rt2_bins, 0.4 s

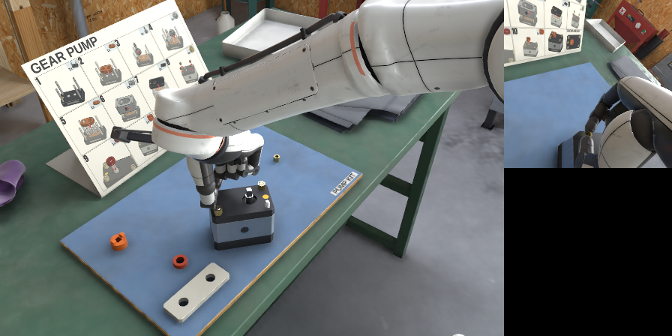R 626 -94 103, 1 -1 -100, 34 -94 1, 0, tips 25 52 154, 26 81 157, 9 64 89, -15 61 79, -31 59 73. Base. Camera 199 396 708, 44 -62 -64, -82 -58 0

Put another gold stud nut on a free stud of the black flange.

0 128 128 124 128 128 95 255 128 128 128 128 128 128 128 128 128 128 128 128 128 128 128 128 128 128
